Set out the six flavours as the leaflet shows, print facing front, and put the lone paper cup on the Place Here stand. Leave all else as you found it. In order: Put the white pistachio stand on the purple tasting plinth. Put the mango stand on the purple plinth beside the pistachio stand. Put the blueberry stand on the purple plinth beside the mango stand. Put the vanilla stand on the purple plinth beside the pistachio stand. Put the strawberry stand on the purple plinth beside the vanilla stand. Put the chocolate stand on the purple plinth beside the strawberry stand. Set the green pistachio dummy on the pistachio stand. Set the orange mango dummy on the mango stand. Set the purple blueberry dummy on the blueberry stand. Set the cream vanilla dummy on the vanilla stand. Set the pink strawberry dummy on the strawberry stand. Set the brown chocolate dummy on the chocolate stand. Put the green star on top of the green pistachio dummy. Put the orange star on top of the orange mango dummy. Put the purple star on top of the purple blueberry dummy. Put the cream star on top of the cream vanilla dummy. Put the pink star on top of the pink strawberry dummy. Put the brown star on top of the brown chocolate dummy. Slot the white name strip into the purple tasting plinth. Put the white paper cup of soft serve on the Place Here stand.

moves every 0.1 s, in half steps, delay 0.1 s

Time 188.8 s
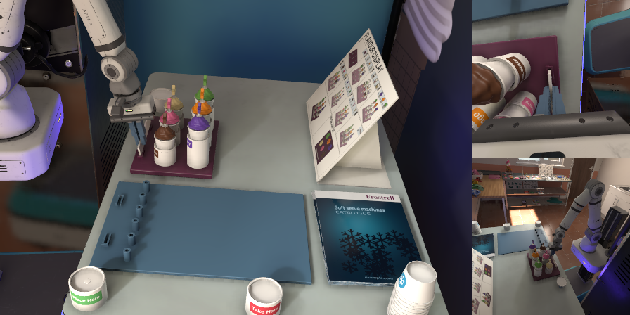C535 R450707555516599504401516505004e397567557

R500502500492500502500
R500502500493500499500
R500504500493498499500
R499504498494494501500
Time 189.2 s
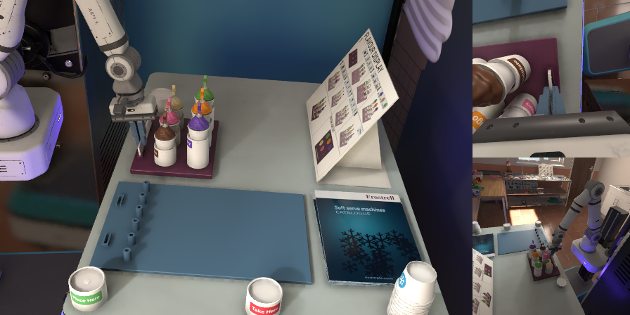C535 R450707555515599501401515504004e398567558

R497506499497492504500
R497506499498490505500
R498506501498494508500
R500504500497498511500
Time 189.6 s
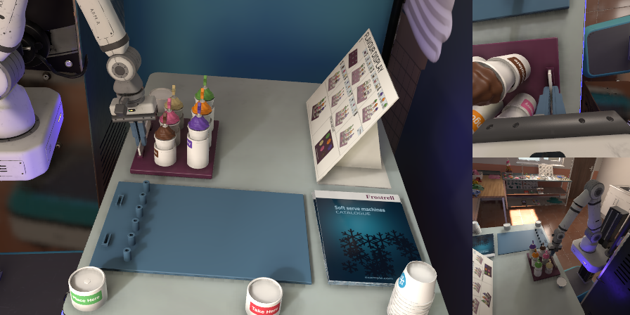C535 R450708555513599501401513501004e399568558

R500506500498500513500
R501506502499502510500
R501504502498502505500
R501502502499500503500
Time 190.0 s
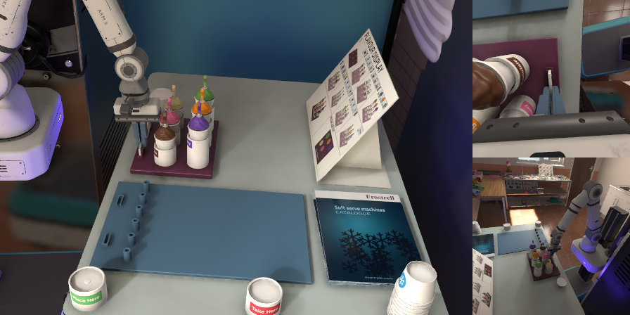C535 R450708555506600499400506503004e401569558

R500502500
hold
hold
R500500500500500500500
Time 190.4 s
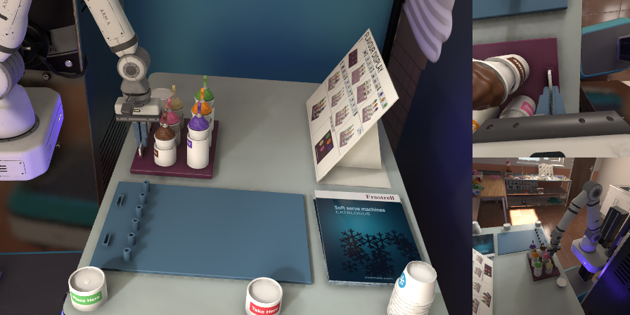C535 R450708556505600499400505503004e402569558

hold
hold
hold
R500500500500500500512
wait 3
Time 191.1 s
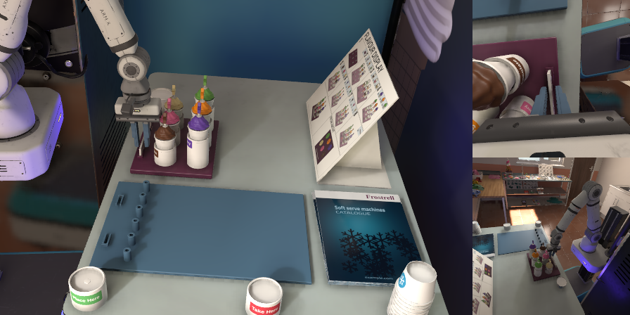C535 R450708556505600499400505503016e402569558

R500498500
R500490500
R500478500
R500454500
R500430500
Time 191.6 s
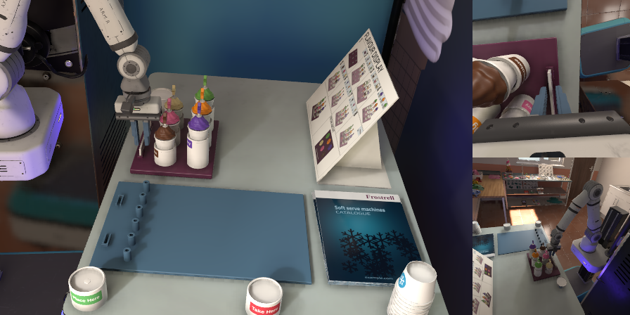C535 R450705556505600499400505503016e397567558

R501406502
R500392504
R501386515503498501500
R502392533503498501540
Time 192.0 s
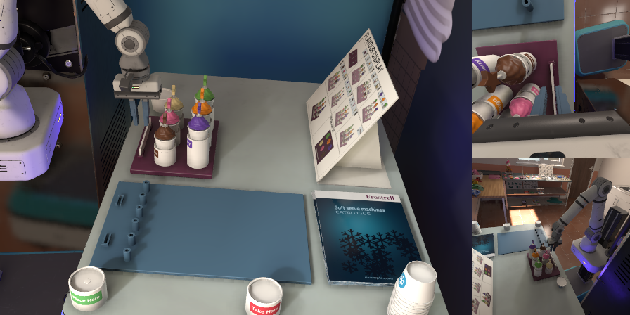C535 R450686556505600499400505503016e379562559

R506416561505500502540
R507444589508500502540
R509480609512500505540
R509506618514500504540
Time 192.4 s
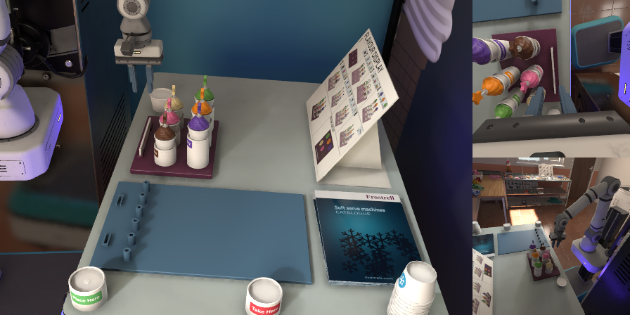C535 R451670570505600503400504502036e372561561

R508528621514500504540
R507540619513500502540
R507552614513500502500
R509562609513502502500
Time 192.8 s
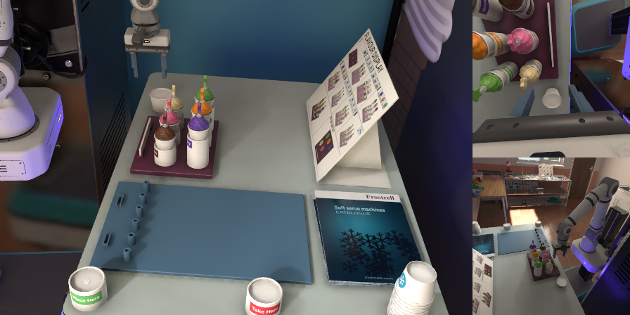C535 R453676593502599511400502503072e382563566

R508570603513502502500
R506574595512500501500
R505574577510500501500
R504568557
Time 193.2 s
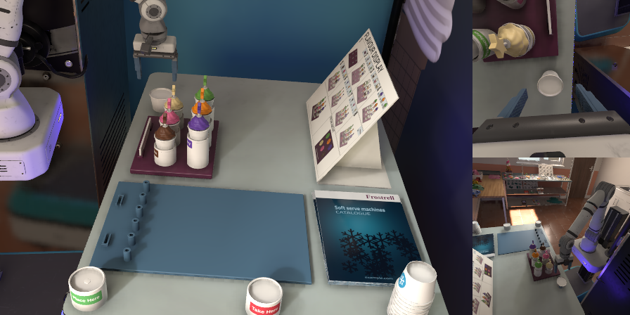C535 R455689613501598518400501503090e395568576

R503554535504500500500
R501536518
hold
R500506500
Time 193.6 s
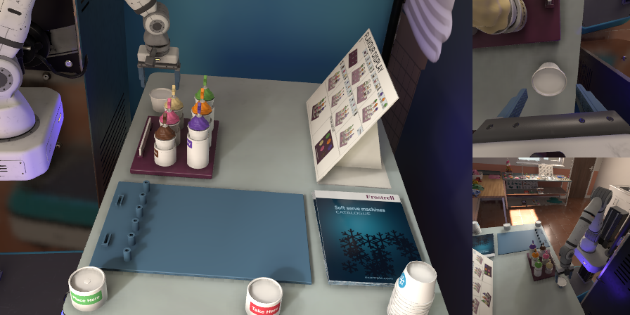C535 R455699619501598520400500503090e401571580

hold
hold
hold
R500510500
R503522501
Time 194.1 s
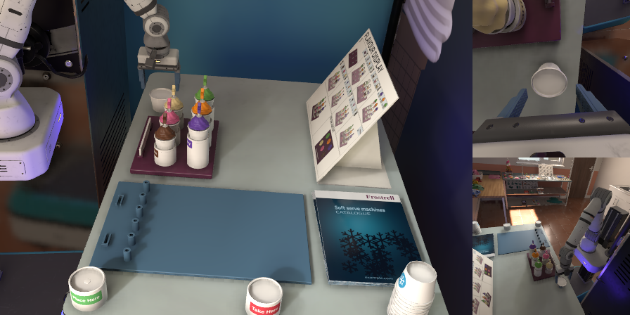C535 R455699619501598521400500503090e402571580

R504536500
R504542500
R502538499
R500528500
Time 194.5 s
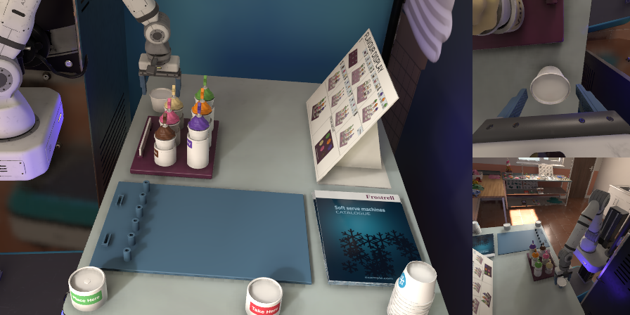C535 R456707620501598521400500503090e407575583

hold
R500504500
hold
R500500500500500500473
hold
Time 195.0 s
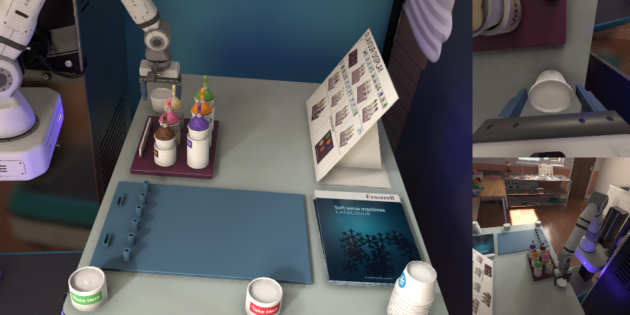C535 R456709620501598521400500503090e408575584

hold
hold
hold
hold
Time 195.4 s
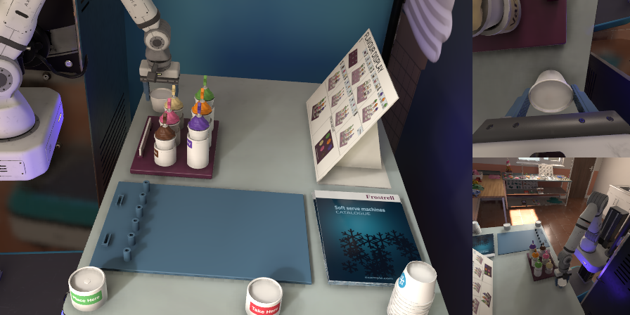C535 R456709620501598521400500503068e408575584

hold
hold
hold
hold
R500490500
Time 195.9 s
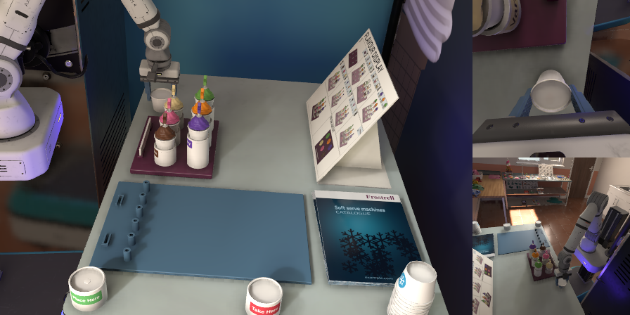C535 R456709619501598521400500503064e408575583

R500476500
R501452502
R502430499
R499410489
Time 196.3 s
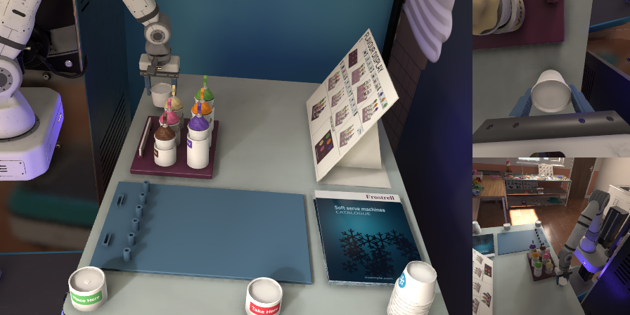C535 R456701620501598521400500503064e403572581

R497400474
R497408445
R496426418
R494446396501500502500
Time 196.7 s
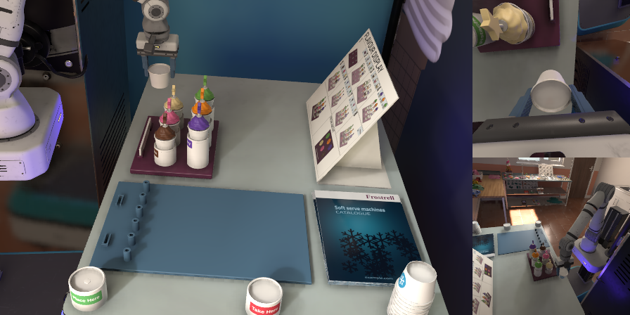C535 R456683610501598521400501503064e389565571

R492460388
R490470385
R492478384
R493484381
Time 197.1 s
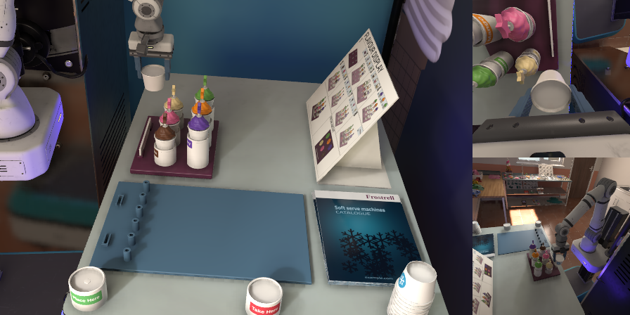C535 R454676587501598522400500503064e380562563

R493488381
R492492379
R492496379
R492498379
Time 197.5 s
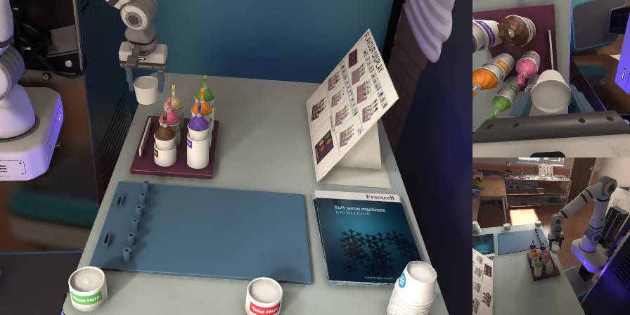C535 R452674563501598522400500503064e377562558

R492500379
R492502379
R492504379
R493504379
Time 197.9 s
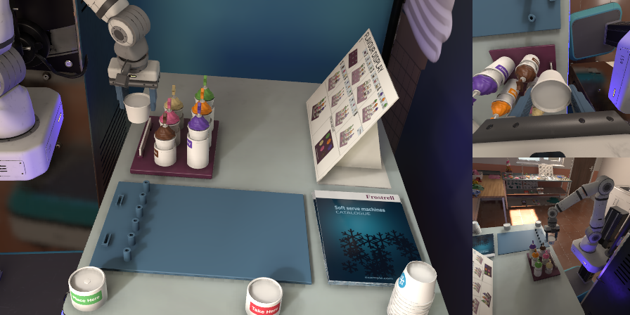C535 R450674539500598522400500503064e379562553

R492506379
R493508379
R493510379
R493512379
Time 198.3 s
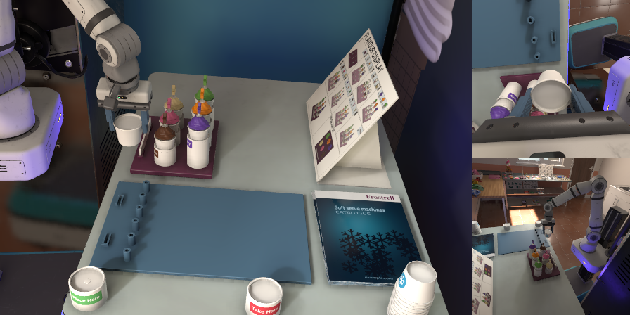C535 R448675515500598521400500503064e385564544

R492514379
R492514379
R492516379
R494518380
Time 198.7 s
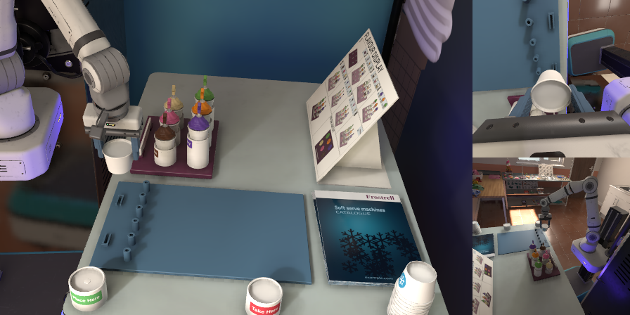C535 R447677491500598521400500503064e390569532

R493518381
R493520381
R492522379
R493524381
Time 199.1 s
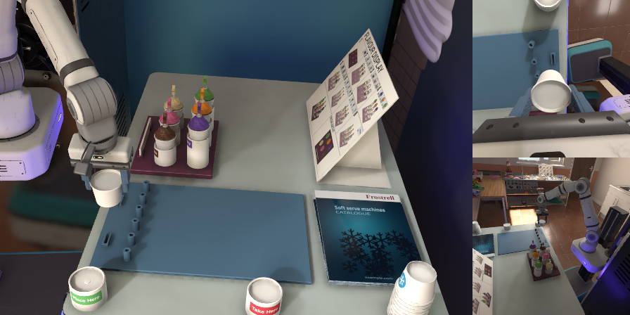C535 R445681467500598521400499503064e395576517

R493526381
R493530386
R492534388
R493536404
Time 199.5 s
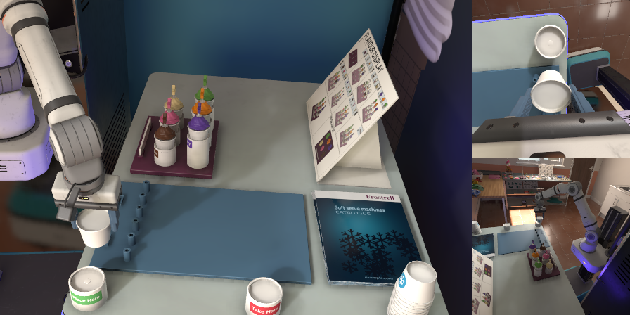C535 R443686444500598521400499503064e398588502

R495534423
R498530454
R499524478
R501514493
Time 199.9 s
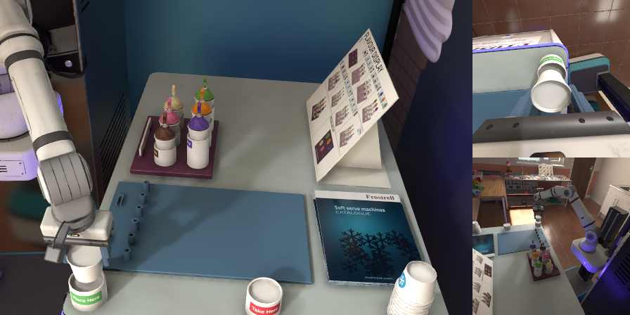C535 R442692433500598521400499503064e400596493

R501506497499500498500
R500500500
hold
hold
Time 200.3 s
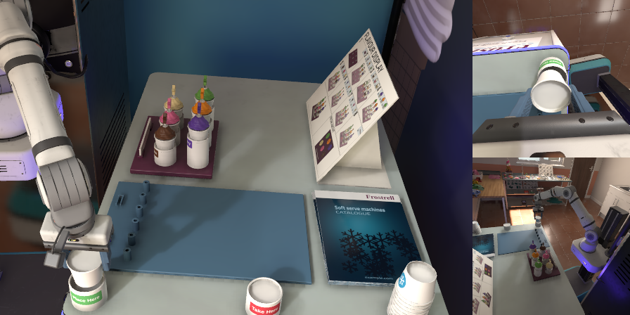C535 R442693433501598521400500503064e400596493

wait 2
R498502501
R496506500
R496510500
R496510500
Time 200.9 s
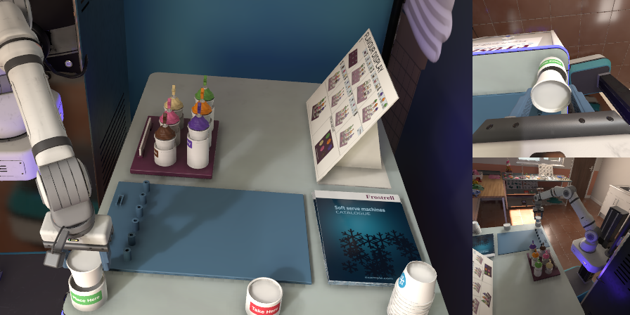C535 R442694433501598521400500503064e400596493

R498510501
R498508501
R500510500
R500508500
